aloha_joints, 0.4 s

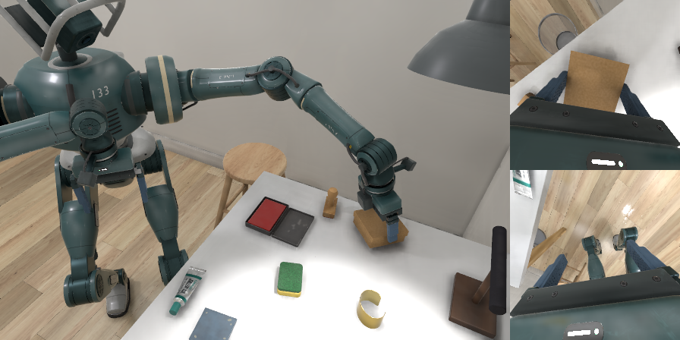R joints 101 5 -82 98 -78 97 -85, 346 64 130, 0 0 -100, 0 -100 0, 110. L joints -62 125 27 48 -66 69 -108, 493 653 43, 1 27 -96, 100 -4 0, 92. Torso joints 222. Camera 992 193 679, -75 22 -62, 28 96 0
[-1.074, 2.189, 0.475, 0.839, -1.159, 1.200, -1.892, 0.84, 1.761, 0.080, -1.432, 1.718, -1.360, 1.692, -1.477, 1.00, 0.222]

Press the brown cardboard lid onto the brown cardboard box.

[-1.086, 2.189, 0.474, 0.843, -1.157, 1.187, -1.887, 0.79, 1.760, 0.080, -1.432, 1.718, -1.360, 1.691, -1.477, 1.00, 0.222]
